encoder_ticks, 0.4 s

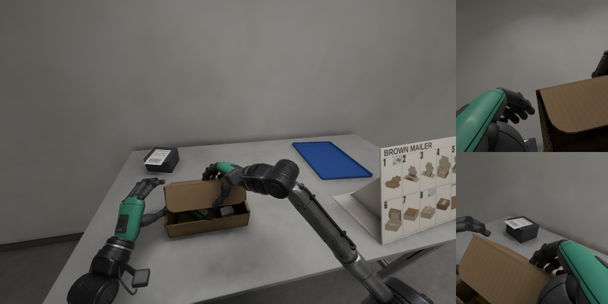R joints 26 29 -24 131 37 -71 39, 463 -29 951, 9 51 -86, 94 23 24, 72, tips 16 4 125, 21 90 125, 5 93 125, -12 92 121, -28 90 109. L joints -13 19 -10 126 25 2 9, 485 114 925, 78 -49 -38, -49 -12 -86, 65, tips 15 -8 124, 21 -88 125, 4 -88 125, -13 -88 122, -28 -91 109. Torso joints 226. Base. Head -10 26. Camera 154 -17 1295, 81 -16 -56, -17 -98 2
2339,2375,1779,3542,2467,1238,2490,72,16,4,125,21,90,125,5,93,125,-12,92,121,-28,90,109,1896,2270,1933,3482,2334,2073,2151,65,15,-8,124,21,-88,125,4,-88,125,-13,-88,122,-28,-91,109,226,0,0,2048,1933,2344

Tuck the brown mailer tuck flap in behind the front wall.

2301,2381,1758,3527,2449,1260,2478,57,16,14,125,21,83,125,4,87,125,-13,90,122,-27,85,109,1880,2247,1968,3504,2330,2061,2145,80,12,6,121,21,-88,125,4,-88,125,-13,-88,122,-28,-90,109,225,0,0,2048,1934,2344
